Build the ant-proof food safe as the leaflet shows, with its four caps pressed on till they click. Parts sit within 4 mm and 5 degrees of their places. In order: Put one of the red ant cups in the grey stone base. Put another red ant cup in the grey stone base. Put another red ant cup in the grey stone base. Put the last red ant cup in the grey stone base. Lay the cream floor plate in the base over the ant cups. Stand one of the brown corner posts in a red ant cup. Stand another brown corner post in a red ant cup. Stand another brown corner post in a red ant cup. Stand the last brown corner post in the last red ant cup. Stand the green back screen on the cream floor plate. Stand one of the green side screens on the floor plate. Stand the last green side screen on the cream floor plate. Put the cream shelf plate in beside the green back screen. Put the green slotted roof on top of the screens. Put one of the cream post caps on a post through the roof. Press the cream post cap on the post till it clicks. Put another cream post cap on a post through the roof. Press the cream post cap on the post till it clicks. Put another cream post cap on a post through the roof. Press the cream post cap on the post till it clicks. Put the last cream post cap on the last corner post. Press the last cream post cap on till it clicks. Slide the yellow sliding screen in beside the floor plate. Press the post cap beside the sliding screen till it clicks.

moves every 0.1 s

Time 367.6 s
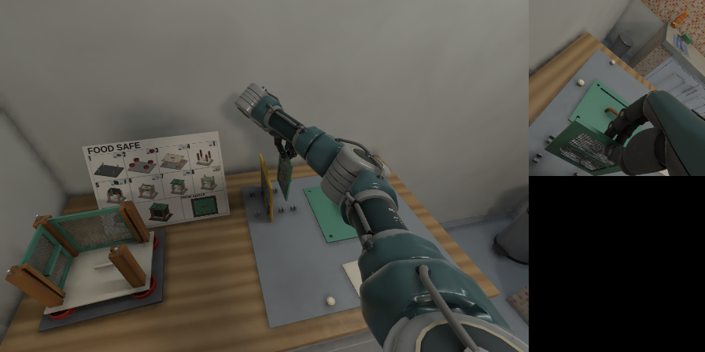C544 R516623406500600500598500520000t515539624i524554626m506555625r490542556l478541551e538582332 E467542

R509480495500498500500
R507482493500495500500
R504483490500491500500
R503483488500489499500e521495498
R504483487500488499500
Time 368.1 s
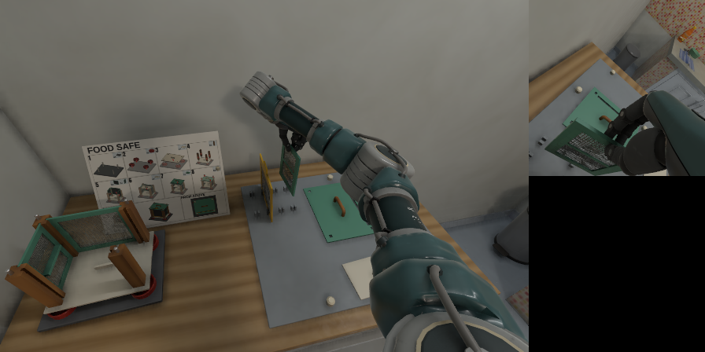C543 R518614402500600500594500533000t515539624i524554626m506555625r490542556l478541551e547579331 E467542

R504483488500489500500
R503482489500489500500
R502483489500489500500t502517494i497489496r500501500
R501482488500488500500
R501483488500488500500
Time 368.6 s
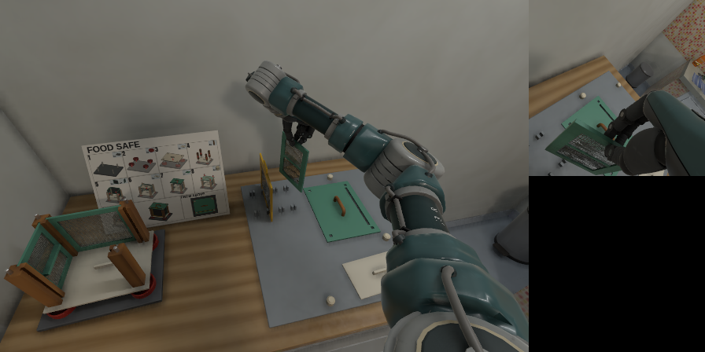C543 R520606398500600500587499550001t515539624i524554626m506555625r490543556l478541551e557576329 E467542

R500483488500488500500
R499486488500488500500
R498488488500488500500
R496490488500488500500
R494490488499487500500
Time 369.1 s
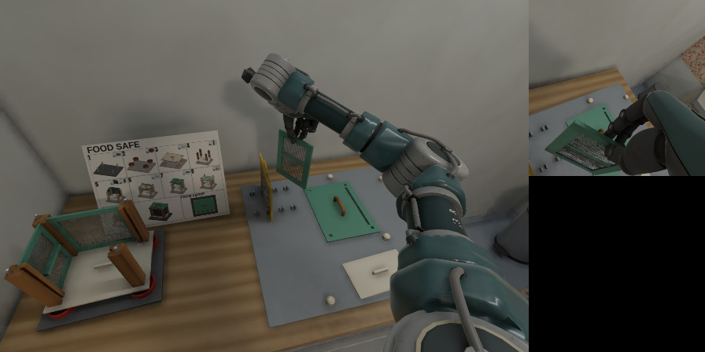C543 R519599392500600501573499569001t515539624i524554626m506555625r490543556l478541551e564574327 E467542

R494490488499487500500
R494490488500487500500
R495491487500487500500
R496490488500487500500e513493494
R495490489500487501500
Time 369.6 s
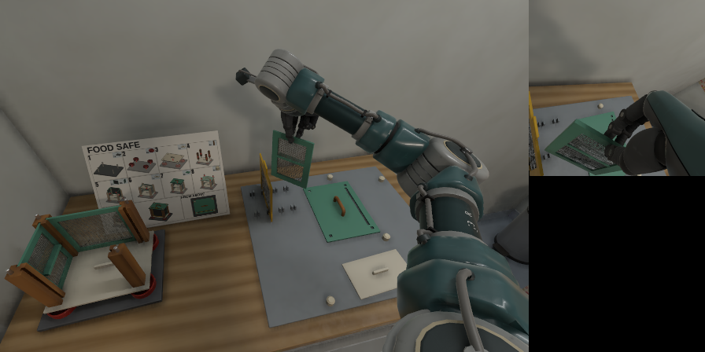C543 R516595387501600500557500582001t515539624i524554626m506555625r490543556l478541551e569572325 E467542

R495490489500487500500
R494491488500486500500
R495490489500486500500
R495491489500487500500
R495491489500487500500
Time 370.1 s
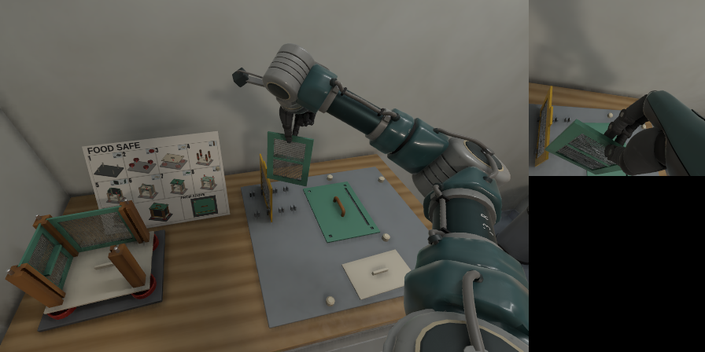C543 R514591382501600500534499594000t515539624i524554626m506555625r490543556l478541551e574570322 E467542

R495491489500487500500
R496490489500487500500
R496492488500487500500
R495492487500487501500
R495492488500487500500
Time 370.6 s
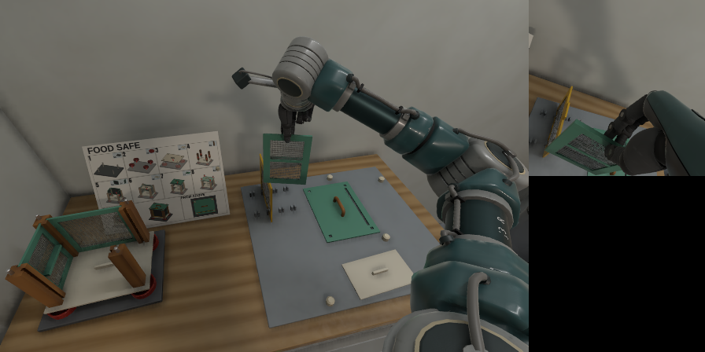C543 R511587377500600500511500599000t515539624i524554626m506555625r490543556l478541551e579569319 E467542

R495491489500486500500
R494490489500486500500
R495490488500487500500
R494489488500487500500
R495490489500487500500
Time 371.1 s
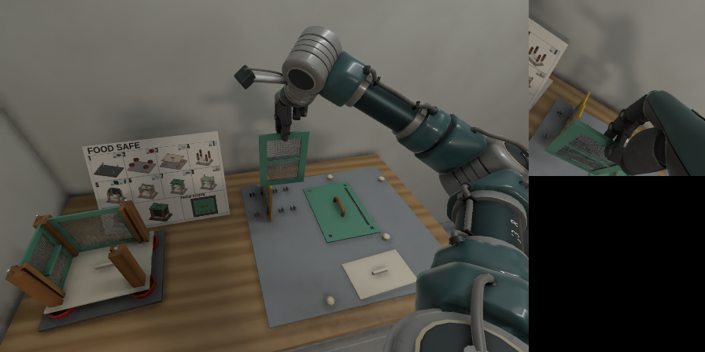C543 R509582372501600501487500599000t515539624i524554626m506555625r490543556l478541551e582567317 E467542

R495490489500487501500
R496491489500488500500
R496492490500489500500
R496493492500491500500
R496495494500494500500
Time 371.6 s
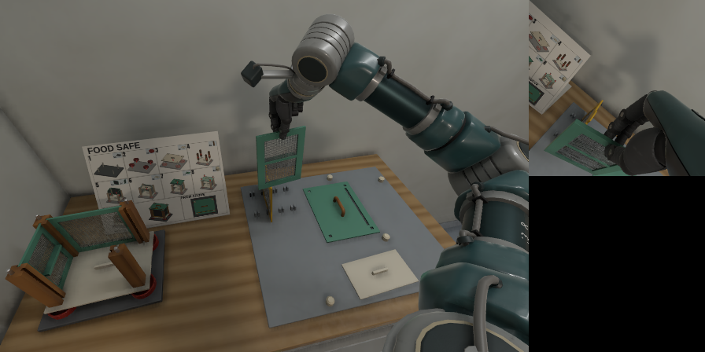C543 R507579368500600501469499595000t515539624i524554626m506555625r490543556l478541551e584566316 E467542

R497497496500496500500
hold
hold
R500499498t503517493m500493497
hold
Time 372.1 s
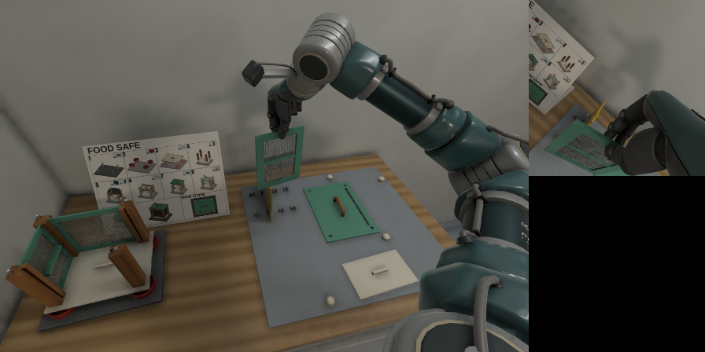C543 R506579368500600500466500594000t515539624i524554626m506555625r490543556l478541551e584565316 E467542

B500501500
B502506499
B505516496
B510529493
B514541491
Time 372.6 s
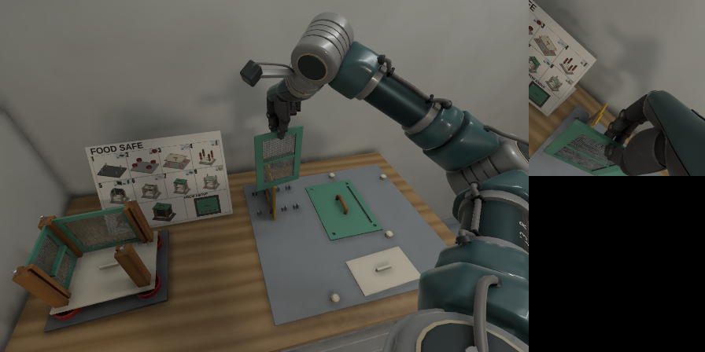C544 R505579368500600500467500594000t515539624i524554626m507555625r490543556l478541551e583566317 E467542

B517551490
B519558489
B521563487
B522565486
B522565486
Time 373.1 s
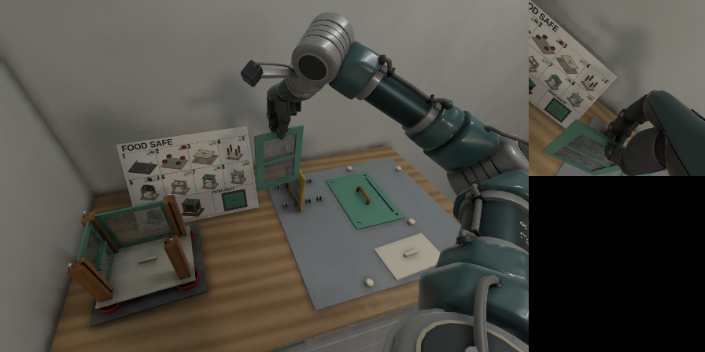C543 R506578368500600501466500594000t515539624i524554626m507555625r490543556l478541551e586566318 E467542

B520563487
B519558488
B517550489
B514541491
B510530493
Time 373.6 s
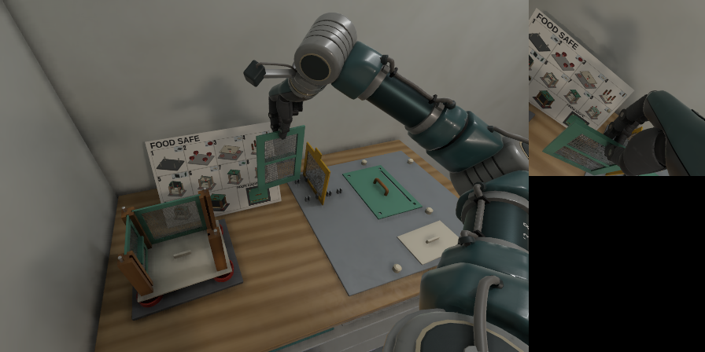C543 R507579368501600500466500594000t515539624i524554626m507555625r490543556l478541551e587565316 E467542

B506519496
hold
hold
hold
hold
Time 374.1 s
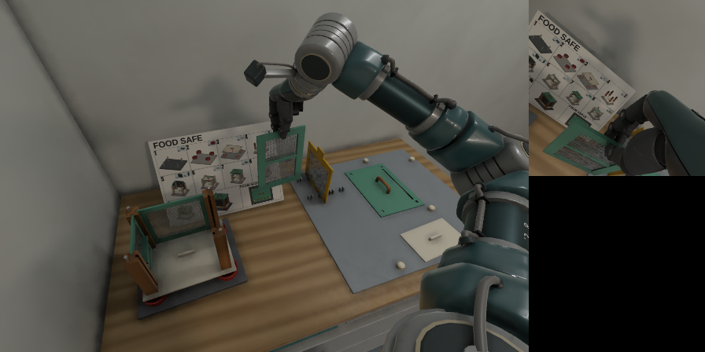C543 R507579368500600500467500594000t515539624i524554626m507555625r490543556l478541551e584565315 E467542

Rt504517494i497489495
hold
hold
hold
hold
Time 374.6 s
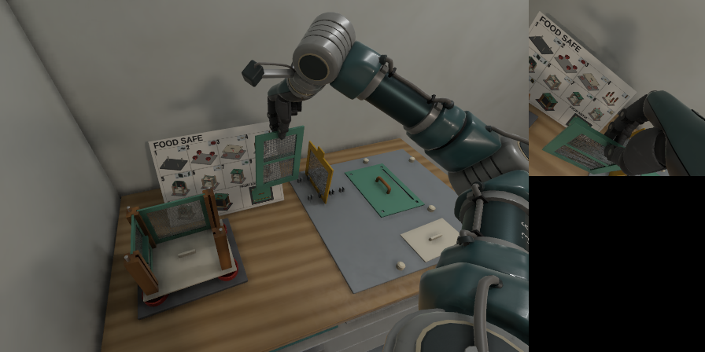C543 R506578368500600501466500594001t515539624i524553625m507555625r490543556l478541551e584565316 E467542

hold
hold
E513503
E538510
E567518
E585523
